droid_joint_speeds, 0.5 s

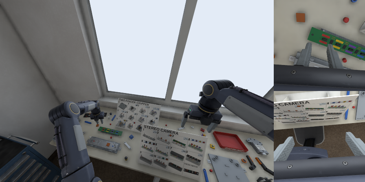R joints -14 8 5 91 -20 88 20, 400 -197 428, 0 0 -100, 0 -100 0, 110. L joints 35 48 6 69 -27 56 0, 515 490 107, 0 0 -100, 30 -95 0, 32. Torso joints 595. Base. Camera 60 22 829, 81 20 -55, 24 -97 0

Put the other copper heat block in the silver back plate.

[0.00, 0.00, 0.00, 0.00, 0.00, 0.00, 0.00, 0.00, 0.11, 0.31, -0.01, -0.62, 0.09, 0.24, -0.13, 0.71, 0.000, 0.000, 0.000, 0.000]
